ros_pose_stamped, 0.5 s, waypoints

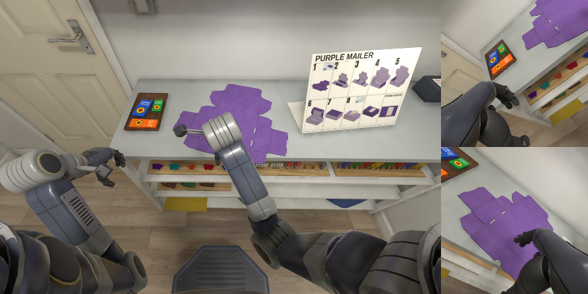R 460 4 906, -3 1 -100, 100 -9 -3, 96, tips 15 -12 123, 23 106 124, 6 106 125, -10 41 66, -21 39 59. L 367 328 895, -5 0 -100, -100 4 5, 55, tips 15 -11 124, 24 -79 125, 6 -82 125, -10 -40 66, -21 -39 60. Base. Head 0 55. Camera 104 1 1415, 57 0 -82, 0 -100 0
right_pose: {position: {x: 0.4595, y: 0.0041, z: 0.9059}, orientation: {x: -0.738, y: -0.674, z: 0.007, w: 0.011}}
right_gripper: {position: 0.0960}
right_thumb: {thumb_x: 0.0150, thumb_y: -0.0123, thumb_z: 0.1230}
right_index: {index_x: 0.0232, index_y: 0.1055, index_z: 0.1243}
right_middle: {middle_x: 0.0059, middle_y: 0.1061, middle_z: 0.1253}
right_ring: {ring_x: -0.0097, ring_y: 0.0405, ring_z: 0.0664}
right_little: {little_x: -0.0215, little_y: 0.0389, little_z: 0.0595}
left_pose: {position: {x: 0.3668, y: 0.3276, z: 0.8947}, orientation: {x: 0.691, y: -0.722, z: -0.018, w: 0.017}}
left_gripper: {position: 0.0545}
left_thumb: {thumb_x: 0.0151, thumb_y: -0.0114, thumb_z: 0.1244}
left_index: {index_x: 0.0237, index_y: -0.0794, index_z: 0.1253}
left_middle: {middle_x: 0.0058, middle_y: -0.0824, middle_z: 0.1254}
left_ring: {ring_x: -0.0101, ring_y: -0.0402, ring_z: 0.0665}
left_little: {little_x: -0.0213, little_y: -0.0392, little_z: 0.0600}
base: {forward: 0.0000, left: 0.0000, turn_left: 0.000}
head: {pan: 0.001, tilt: 0.962}

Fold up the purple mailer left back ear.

right_pose: {position: {x: 0.4971, y: -0.0622, z: 0.8949}, orientation: {x: -0.767, y: -0.642, z: 0.013, w: 0.017}}
right_thumb: {thumb_x: 0.0149, thumb_y: -0.0119, thumb_z: 0.1231}
right_index: {index_x: 0.0231, index_y: 0.1056, index_z: 0.1243}
right_middle: {middle_x: 0.0059, middle_y: 0.1062, middle_z: 0.1253}
right_ring: {ring_x: -0.0097, ring_y: 0.0407, ring_z: 0.0665}
right_little: {little_x: -0.0206, little_y: 0.0391, little_z: 0.0591}
left_pose: {position: {x: 0.4678, y: 0.2705, z: 0.8880}, orientation: {x: 0.676, y: -0.736, z: -0.029, w: 0.027}}
left_gripper: {position: 0.0433}
left_thumb: {thumb_x: 0.0152, thumb_y: -0.0171, thumb_z: 0.1244}
left_index: {index_x: 0.0237, index_y: -0.0763, index_z: 0.1254}
left_middle: {middle_x: 0.0058, middle_y: -0.0764, middle_z: 0.1254}
left_ring: {ring_x: -0.0101, ring_y: -0.0402, ring_z: 0.0655}
left_little: {little_x: -0.0213, little_y: -0.0392, little_z: 0.0590}
